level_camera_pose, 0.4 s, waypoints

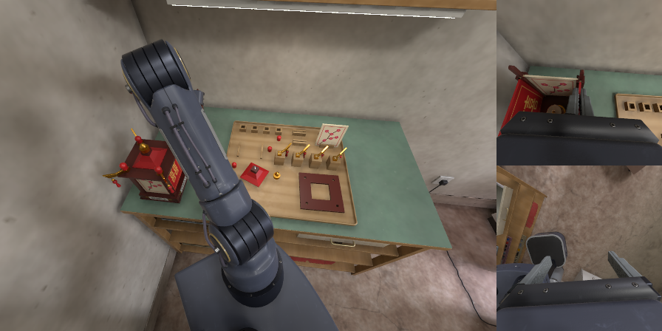R 545 375 -307, 0 100 0, 47 0 -88, 110. L -215 564 723, 9 72 69, 99 0 -13, 3. Base. Head 62 55. Camera 723, 0 82 57, 100 0 0
R636594173500600500547500412110 L446641431509572569599500487003 B500500500 E500500

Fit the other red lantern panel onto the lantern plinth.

L446641431510572569599500487024
